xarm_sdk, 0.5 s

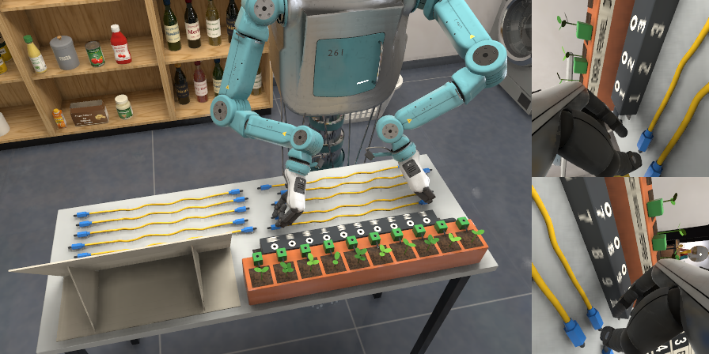R 480 -283 40, 1 -57 -82, 100 1 0, 8, tips 16 29 123, 16 61 124, 6 44 74. L 478 139 39, 0 57 -82, -100 0 0, 13, tips 15 -26 125, 15 -66 125, 6 -44 74. Base. Camera 1208 -446 987, -68 12 -72, 19 98 -1
right.set_servo_cartesian([480.2, -283.0, 40.0, 179.7, 34.9, 90.2])
right.set_gripper_position(75)
right.move_thumb(15.6, 29.0, 123.1)
right.move_index(16.1, 61.2, 123.9)
right.move_middle(6.3, 43.7, 73.5)
left.set_servo_cartesian([478.2, 138.9, 39.2, 179.9, 35.0, -90.0])
left.set_gripper_position(119)
left.move_thumb(14.9, -26.2, 124.8)
left.move_index(15.1, -65.7, 125.3)
left.move_middle(6.2, -43.5, 74.3)
base.move(0.0, 0.0, 0.0)

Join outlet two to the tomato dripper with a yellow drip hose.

right.set_servo_cartesian([480.9, -282.2, 36.7, 179.2, 35.1, 90.4])
right.set_gripper_position(122)
right.move_thumb(15.0, 26.4, 124.5)
right.move_index(15.4, 67.1, 125.0)
right.move_middle(6.3, 43.6, 74.7)
left.set_servo_cartesian([479.5, 138.7, 35.3, 181.3, 35.1, -89.8])
left.set_gripper_position(122)
left.move_thumb(14.6, -26.3, 124.8)
left.move_index(14.8, -66.4, 125.4)
left.move_middle(6.1, -43.4, 74.3)
